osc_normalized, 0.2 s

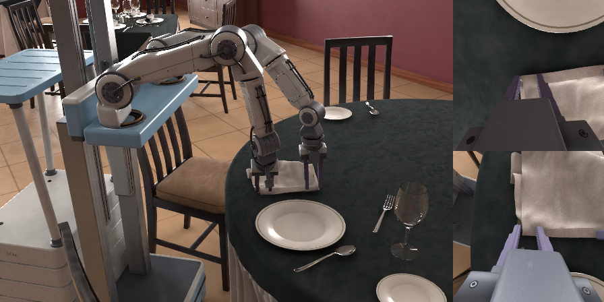R 655 -17 25, -12 46 -88, 97 24 0, 30. L 810 28 27, 6 0 -100, -97 -23 -5, 30. Camera 914 -1396 839, -24 87 -44, 97 25 -4

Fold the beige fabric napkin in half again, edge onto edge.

[0.008, -0.023, 0.066, 0.000, 0.000, 0.000, 0.26, 0.006, -0.011, 0.091, 0.000, 0.000, 0.000, 0.25]
